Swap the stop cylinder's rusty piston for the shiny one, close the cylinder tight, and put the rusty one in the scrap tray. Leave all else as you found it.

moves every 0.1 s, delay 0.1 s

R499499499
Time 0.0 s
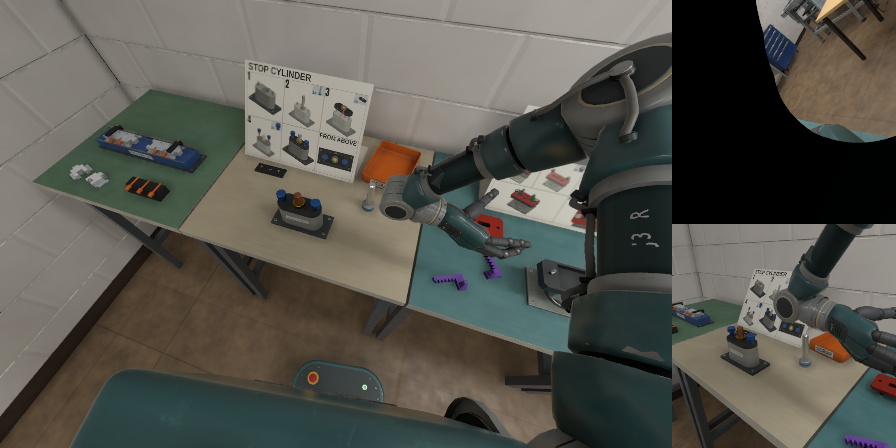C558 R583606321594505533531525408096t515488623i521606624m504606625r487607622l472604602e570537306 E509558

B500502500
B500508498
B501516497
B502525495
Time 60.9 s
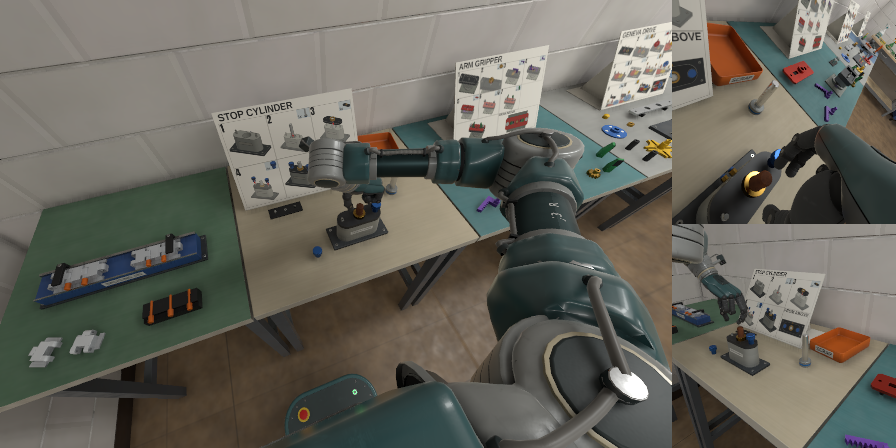C555 R513625357499600500584501554038t515521624i524574625m506573625r490540566l479539560e570565324 E480555

R527502516500548499500e486472508
R519506511500537499500e489487505
R511507505500524499500e491498504
R504505501500511500500
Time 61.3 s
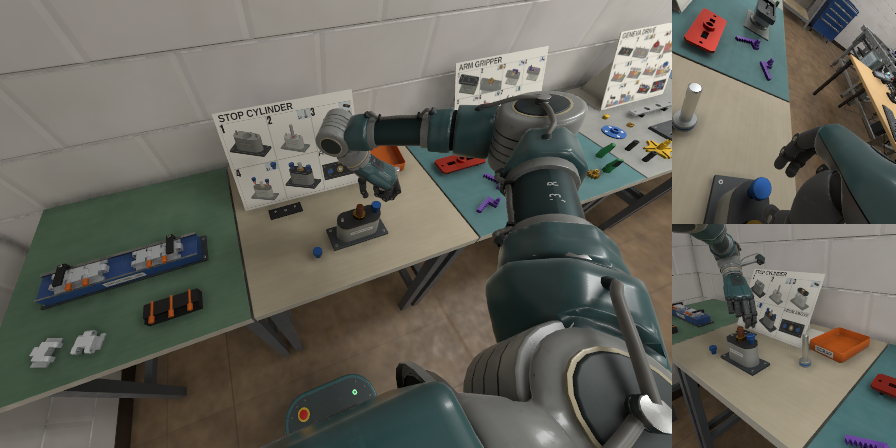C555 R523627363500600500600500496038t515521624i524574625m506573625r490540566l479539560e565555327 E480555

hold
hold
hold
R499506497t500501500i499498500m500499500
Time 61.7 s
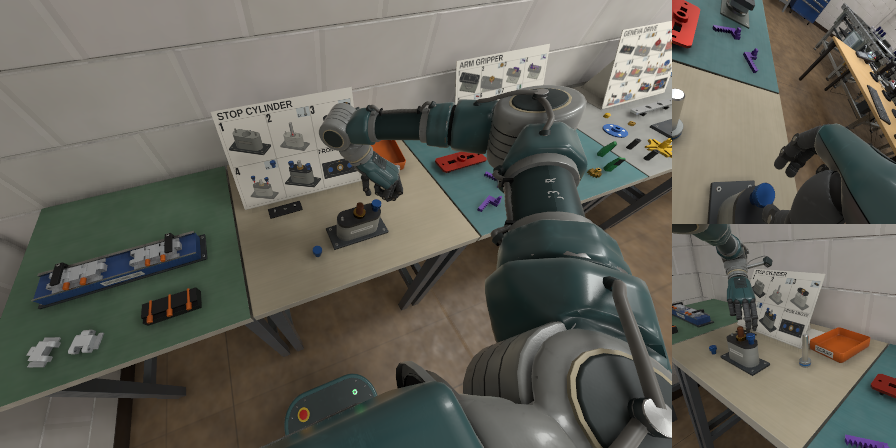C555 R525627364500600500598500481038t515521624i524574625m506573625r490540566l479539560e565554327 E480555

R498512497t500502500
R498518497t500508499i499496499m500497499r500500498l500500498
R499519498t500500501i500499500m501500500r499500500l500501500
R500516498t500505500i500497500m500497500r500500499l500500499
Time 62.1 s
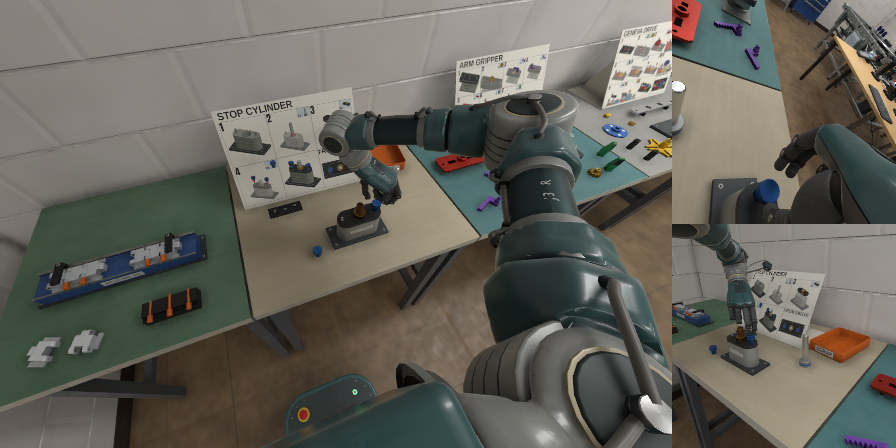C555 R524631364500600500598500481034t516523624i523571625m506572625r490540566l479539559e564556327 E480555

R500511499t499496501i500501501m500500501r500500501l500500501
R499506499
hold
Rm500501500
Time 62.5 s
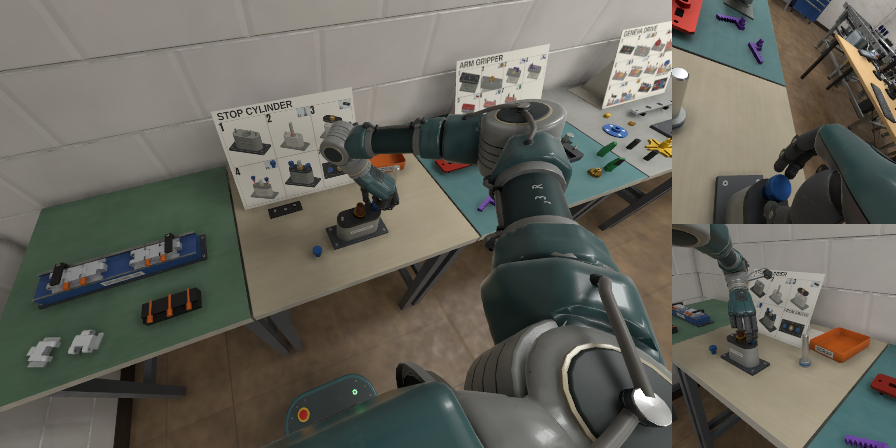C555 R524636364500600500598500481033t515523624i523571626m506571625r490540566l479539559e563559327 E480555

R500499498
hold
Rt500506500i500494500m500495500
hold
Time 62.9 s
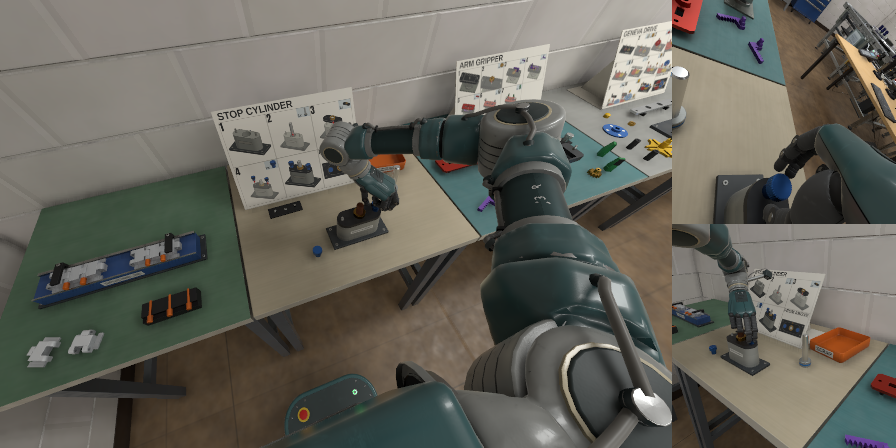C555 R525636364500600500598500481035t515522625i523571626m506572625r490540566l479539559e563559327 E480555

Ri500494500m500495500
Rt500505500i500494500m500495500
Rt500505500i500494500m500495500
Rt500500499i500499500m500495500
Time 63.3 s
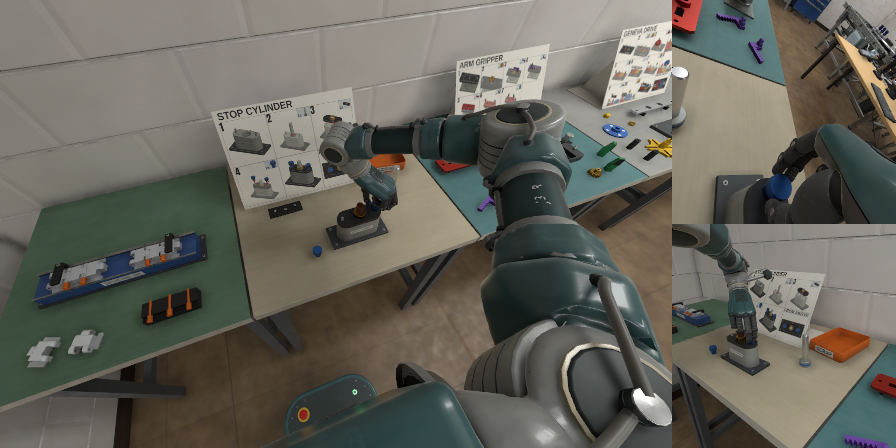C555 R525636364500600500598500481023t515527625i523565626m506566625r490540566l479539559e563559327 E480555

R499499499500488500500t500499499m500498500
R499499499500467500500t501508498i500494498m500498499r500500499e511491496
R499499499500450500500t501515497i499490498m500496498r500500497l500500497
R499499499501444500500i499490497m500494497l501500497
